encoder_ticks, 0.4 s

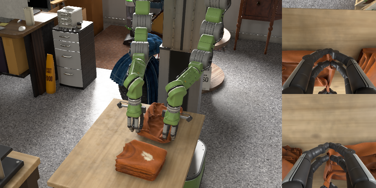R joints -14 17 21 53 148 108 -21, 560 -67 43, 2 5 -100, -100 0 -2, 0, tips 19 -5 147, 18 5 147, -18 9 143, -18 -7 143. L joints -10 14 23 55 38 -110 -135, 561 104 44, 3 -5 -100, 100 0 3, 0, tips 19 3 147, 18 -6 148, -18 -4 146, -18 11 147. Torso joints 790. Base. Camera 1821 387 1024, -82 -28 -50, -33 94 1
1888,2237,2293,2654,3729,3282,1812,0,19,-5,147,18,5,147,-18,9,143,-18,-7,143,1938,2212,2307,2675,2482,800,510,0,19,3,147,18,-6,148,-18,-4,146,-18,11,147,790,0,0,2048

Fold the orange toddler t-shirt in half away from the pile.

1880,2148,2370,2741,3676,3375,1774,0,19,22,130,18,-34,119,-18,-18,126,-18,19,126,1932,2119,2385,2762,2524,717,562,0,19,-26,128,18,34,119,-18,31,121,-18,-27,122,790,0,0,2048
